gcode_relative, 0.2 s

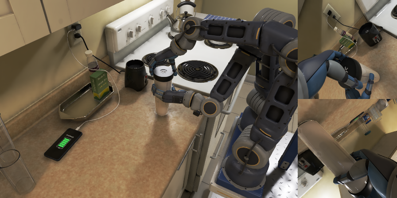R 587 78 138, 79 -61 0, 61 79 0, 64, tips 12 1 106, 18 78 107, 3 77 105, -11 78 102. L 591 68 209, 0 -1 -100, -97 -25 0, 71, tips 12 6 104, 18 -76 106, 4 -80 106, -10 -78 102. Camera 263 760 686, 39 -68 -63, -87 -49 -1

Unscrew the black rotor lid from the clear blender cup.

T1 G91 G1 X0.0 Y0.0 Z0.0 A0.0 B0.0 C0.0 S49.0
T2 G91 G1 X1.6 Y2.9 Z0.3 A0.2 B0.0 C15.7 S56.5
